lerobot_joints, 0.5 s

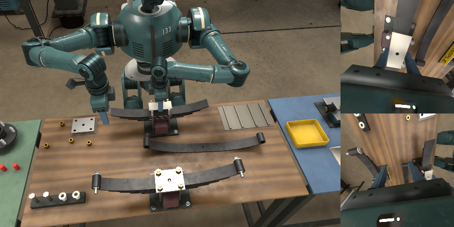R joints 112 39 -90 88 -72 104 -38, 479 -191 313, 0 0 -100, -100 0 0, 57. L joints 87 18 -83 118 -90 97 10, 321 8 159, 0 -1 -100, 100 0 0, 44. Torso joints 420. Base. Camera 1069 -47 1004, -63 9 -77, 12 99 1
{"right_j1.pos": 112.5, "right_j2.pos": 38.8, "right_j3.pos": -90.2, "right_j4.pos": 88.3, "right_j5.pos": -72.5, "right_j6.pos": 103.9, "right_j7.pos": -38.3, "right_grip.pos": 52, "left_j1.pos": 87.1, "left_j2.pos": 18.1, "left_j3.pos": -82.9, "left_j4.pos": 117.8, "left_j5.pos": -89.7, "left_j6.pos": 96.5, "left_j7.pos": 9.5, "left_grip.pos": 40, "t1.pos": 419.6, "forward.pos": 0.0, "left.pos": 0.0, "turn_left.pos": 0.0}

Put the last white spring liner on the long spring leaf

{"right_j1.pos": 112.4, "right_j2.pos": 38.8, "right_j3.pos": -90.3, "right_j4.pos": 88.4, "right_j5.pos": -72.5, "right_j6.pos": 103.8, "right_j7.pos": -38.3, "right_grip.pos": 52, "left_j1.pos": 84.6, "left_j2.pos": 18.5, "left_j3.pos": -86.9, "left_j4.pos": 118.0, "left_j5.pos": -94.0, "left_j6.pos": 93.3, "left_j7.pos": 9.2, "left_grip.pos": 31, "t1.pos": 420.6, "forward.pos": -0.1, "left.pos": -0.1, "turn_left.pos": 0.0}
